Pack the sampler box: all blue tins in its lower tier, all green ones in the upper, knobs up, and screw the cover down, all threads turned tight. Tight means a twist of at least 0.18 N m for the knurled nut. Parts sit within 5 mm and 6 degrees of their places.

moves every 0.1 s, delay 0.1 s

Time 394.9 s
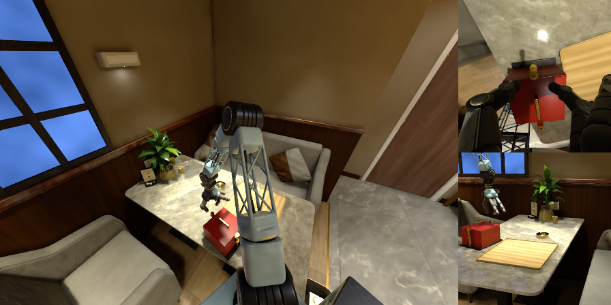C533 R473711417500600501578499563058t500459676i530625657m500540678r470620661e514544374

R500468500t500490500m500509500
R500480501m500506500r500503497
R500491500r500503497
Rr500503497
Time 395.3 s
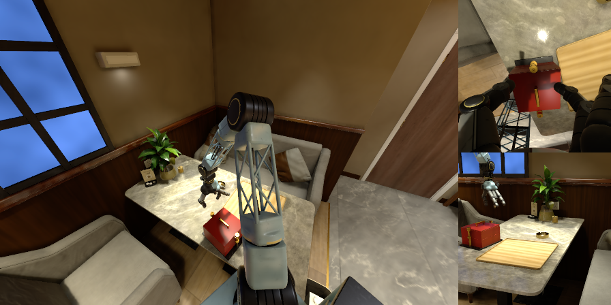C533 R473699417500600501578499563079t500448676i530625657m500550678r470618663e519536367

R500500500r500503497
hold
hold
hold
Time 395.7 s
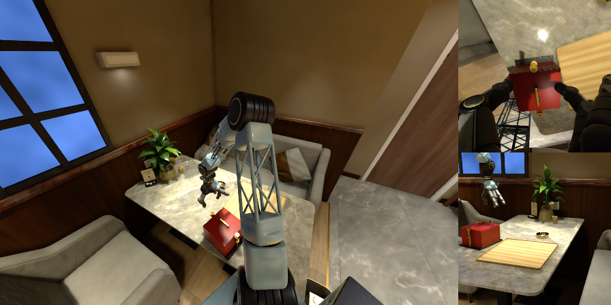C533 R473699417500600500578500563080t500448676i530625657m500551678r470616665e519536366

Rr500506495
hold
hold
Rr500505496
Rr500505496
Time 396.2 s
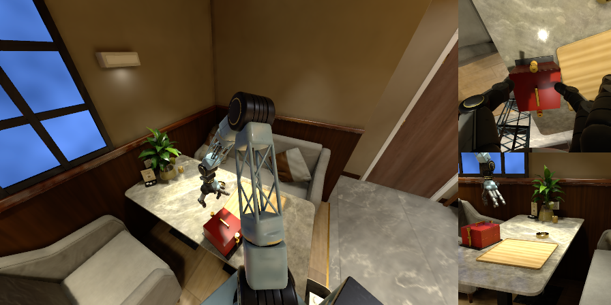C533 R473699417500600500578500563080t500448676i530625657m500551678r470618663e519536366

Rr500505496
Rr500504496
hold
Rr500503497
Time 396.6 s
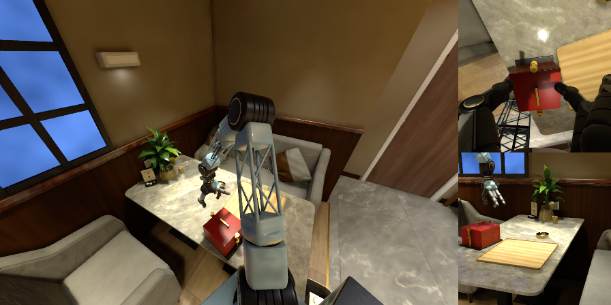C533 R473699417500600500578500563080t500448676i530625657m500551678r470622659e519536366

hold
Rr500503497
Rr500504496
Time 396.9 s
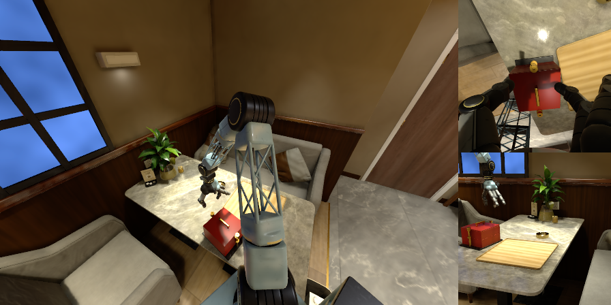C533 R473699417500600500578500563080t500448676i530625657m500551678r470622660e519536366

done
